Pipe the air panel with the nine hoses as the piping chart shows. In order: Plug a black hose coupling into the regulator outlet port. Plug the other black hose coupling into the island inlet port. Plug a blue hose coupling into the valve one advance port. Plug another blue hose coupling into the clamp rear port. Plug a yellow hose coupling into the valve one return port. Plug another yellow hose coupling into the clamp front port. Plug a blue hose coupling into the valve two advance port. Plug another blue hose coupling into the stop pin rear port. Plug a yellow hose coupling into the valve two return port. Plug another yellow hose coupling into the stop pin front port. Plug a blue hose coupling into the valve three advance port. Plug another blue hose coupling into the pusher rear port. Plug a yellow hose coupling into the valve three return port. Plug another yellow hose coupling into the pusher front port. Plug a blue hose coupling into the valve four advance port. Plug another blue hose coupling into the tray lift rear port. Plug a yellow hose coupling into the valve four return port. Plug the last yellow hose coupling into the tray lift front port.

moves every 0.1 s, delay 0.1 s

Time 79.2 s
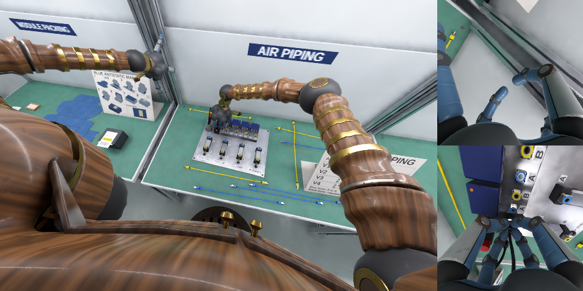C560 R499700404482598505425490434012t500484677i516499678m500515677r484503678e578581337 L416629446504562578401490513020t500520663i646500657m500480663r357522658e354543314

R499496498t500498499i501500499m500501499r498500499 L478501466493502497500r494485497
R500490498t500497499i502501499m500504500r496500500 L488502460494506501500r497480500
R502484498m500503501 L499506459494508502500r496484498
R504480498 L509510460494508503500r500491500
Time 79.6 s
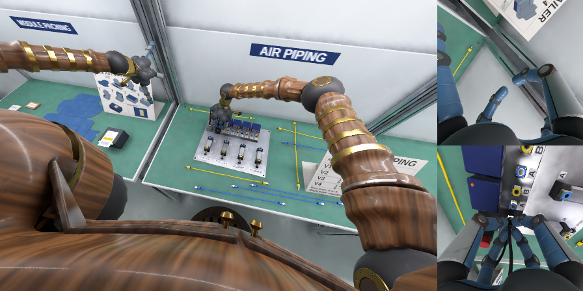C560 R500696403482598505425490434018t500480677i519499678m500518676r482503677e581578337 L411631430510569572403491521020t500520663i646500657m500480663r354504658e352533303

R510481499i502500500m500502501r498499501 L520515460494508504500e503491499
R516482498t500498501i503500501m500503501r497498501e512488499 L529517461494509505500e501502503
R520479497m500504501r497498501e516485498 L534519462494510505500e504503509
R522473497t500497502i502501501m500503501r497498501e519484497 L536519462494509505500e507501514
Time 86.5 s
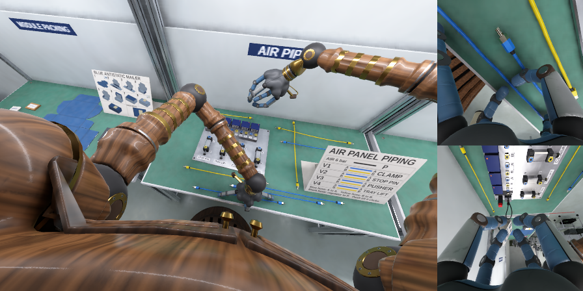C560 R544634392443581511428456447026t500477679i523500678m500522678r477500678e646556303 L539719291500600500504500600012t500516662i646500657m500484663r354500658e475602357

Lt500496500m500505500
Lt500496500m500505500
Lt500496500m500505500
Lt500496500m500505500
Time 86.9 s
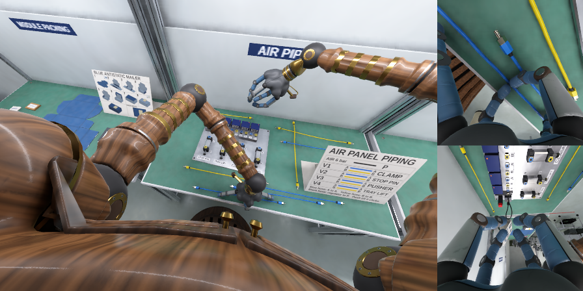C560 R544634392443581511428456447026t500477679i523500678m500522678r477500678e646556303 L539719291500600500504500600002t500511662i646500657m500490663r354500658e475602357

Lt500496500m500505500
Lt500495500m500506501
L499500500t500499499m500502499
Lt500491493i496500503m500512490r503500503
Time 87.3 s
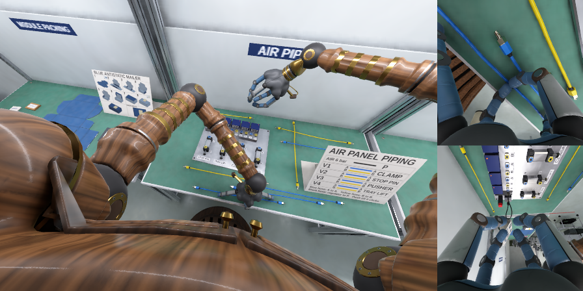C560 R544634392443581511428456447026t500477679i523500678m500522678r477500678e646556303 L539719291500600499504501600000t500510665i646500657m500492665r354500658e475601358

Lt500484486i494500505m500523479r507500506
Lt500480482i492500506m500529472r508500506
Li492500506r508500506
Li492500506m500528473r508500506
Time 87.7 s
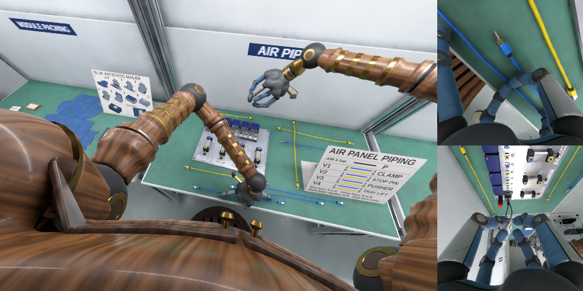C560 R544634392443581511428456447026t500477679i523500678m500522678r477500678e646556303 L539719291500600499504501600000t500509664i638500664m500492663r362500664e475602358

Li492500505r508500505
Li492500505r508500505
Li492500505r508500505
Li492500505r508500505
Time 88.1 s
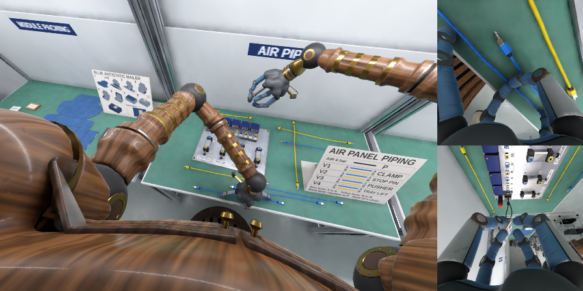C560 R544634392443581511428456447026t500477679i523500678m500522678r477500678e646556303 L539719291500600499504501600000t500509664i634500666m500492664r366500666e475601358

Li492500505r508500505
Li492500505
Li492500505r508500505
hold
Li492500505r508500505
hold
Li492500505
Lr508500505
Li492500505
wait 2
L499498499
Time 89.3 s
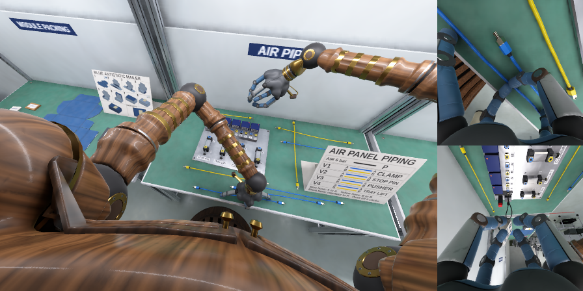C560 R544634392443581511428456447026t500477679i523500678m500522678r477500678e646556303 L539718291500600499504501600000t500509664i632500667m500492664r367500667e475601358

L499492499i492500505r508500505
L499480500i492500505r508500505e500485505
L499467500i493500504r508500505
L499455499i493500504r508500504
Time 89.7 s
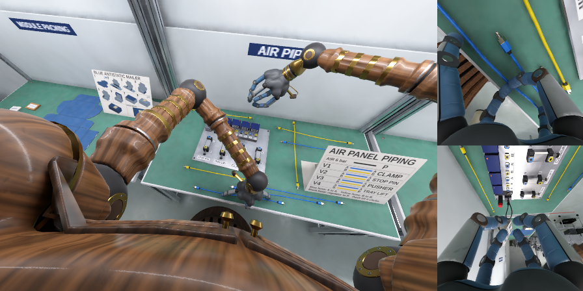C560 R544634392443581511428456447026t500477679i523500678m500522678r477500678e646556303 L539710291500600500504500600000t500509664i623500673m500492664r377500673e475596359

L498449499i493500504r508500504
L499446499e497465509
L499446499e499463507
L499446499
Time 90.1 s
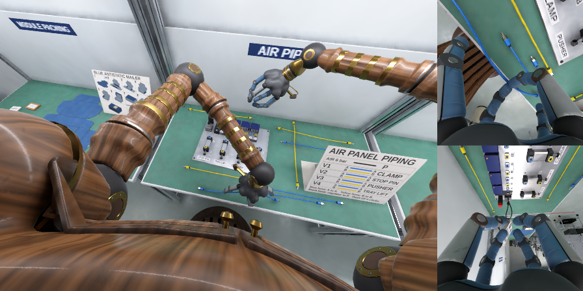C560 R544634392443581510428456447026t500477679i523500678m500522678r477500678e646556303 L539687291500600500504500600000t500509664i616500677m500492664r384500677e474581363

L499446499
L499451499
L499458499e497471502
L499466499
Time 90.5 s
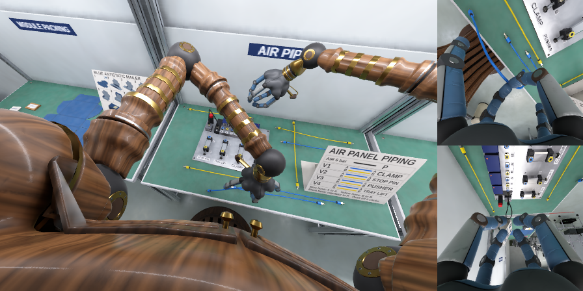C560 R544633392443581510428456447026t500477679i523500678m500522678r477500678e646556303 L539665291500600500504500600000t500509664i616500677m500492664r384500677e472567365

L499472500
L499475499
L499476499
L499480499
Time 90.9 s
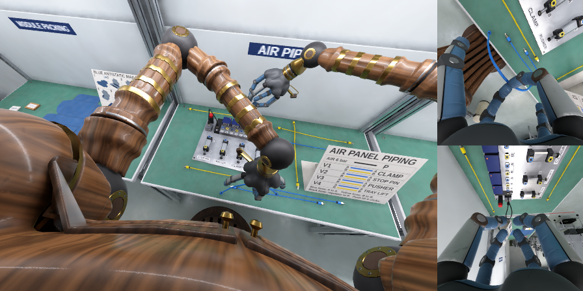C560 R544633392443581510428456447026t500477679i523500678m500522678r477500678e646556302 L539653291500600500504500600000t500509664i616500677m500492664r384500677e471559365

L499486499
hold
L499498500
hold
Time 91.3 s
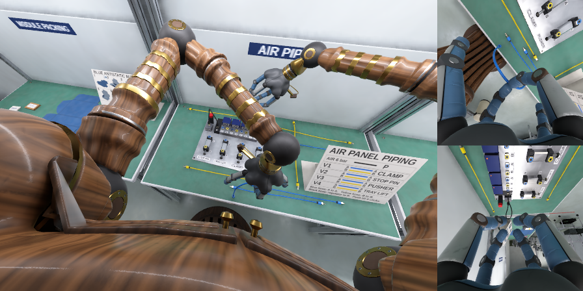C560 R544633392443581511428456447026t500477679i523500678m500522678r477500678e646556303 L539649291500600499504501600000t500509664i616500677m500492664r384500677e470557365

L499499499
hold
hold
hold
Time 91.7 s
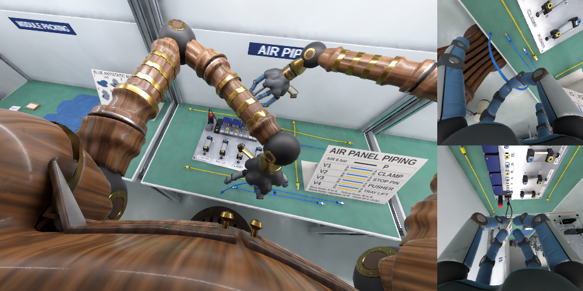C560 R544633392443581511428456447026t500477679i523500678m500522678r477500678e646556302 L539649291500600499504501600000t500509664i616500677m500492664r384500677e471557365

hold
hold
hold
Rt500497500i504500500m500504500r497500500 L496497502
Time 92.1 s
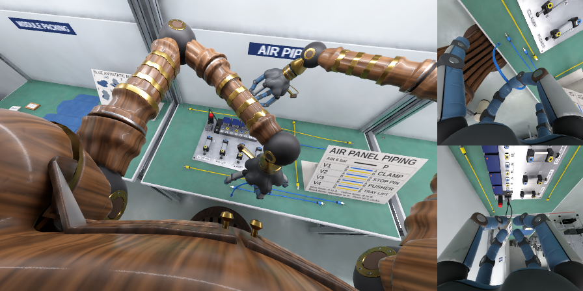C560 R544633392443581511428456447026t500477679i523500678m500522678r477500678e646556302 L539649291500600499504501600000t500509664i616500677m500492664r384500677e471557365

Rt500491500i509500500m500509500r491500500 L494494506500499499500
Rt500486500i514500500m500514500r486500500 L491491509500499498500e478492504
Rt500484500i517500501m500517501r483500501 L488488512500498498500e472490505
Rt500487500i515500501m500515501r485500501 L486484516499497497500e463491504
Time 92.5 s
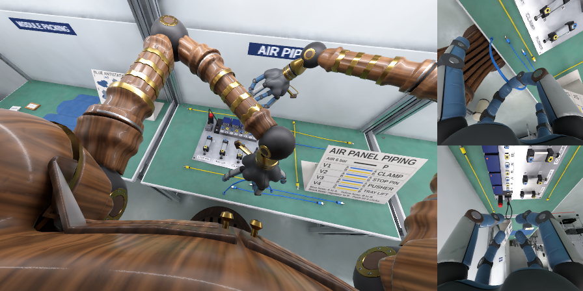C560 R544633392443581511428456447047t500466679i533500678m500532678r467500678e646556302 L536647294502600499503501600000t500509664i616500677m500492664r384500677e465556366

L484482519498497497500e454491504
L481479523498497497500
L479476527499496496500
L476474529499495495500
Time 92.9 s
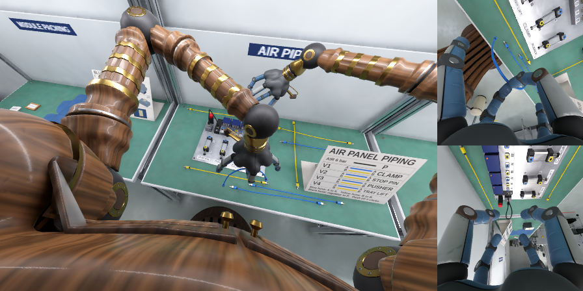C560 R544634392443581511428456447070t500456679i545500679m500545679r455500679e646556302 L528637305508600497497503600000t500509664i616500677m500492664r384500677e440550367

L473471532498495495500
L472470534498495495500e427492484
L473470534498494495500e431494480
L474469534498494495500e436499477
